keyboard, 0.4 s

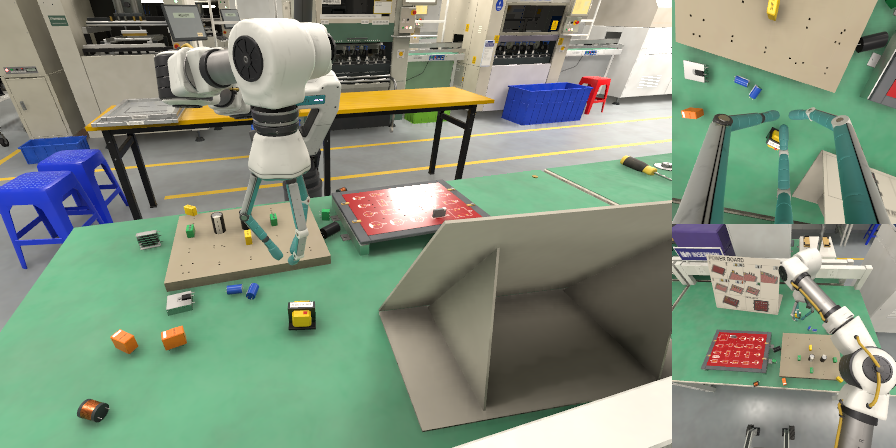R -78 333 447, 0 100 0, 100 0 4, 16, tips 0 -15 199, 13 8 200, -13 7 199. Base. Camera 398, 0 53 85, 100 0 0

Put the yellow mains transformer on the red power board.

> f1 s1 B 54 0 0.0
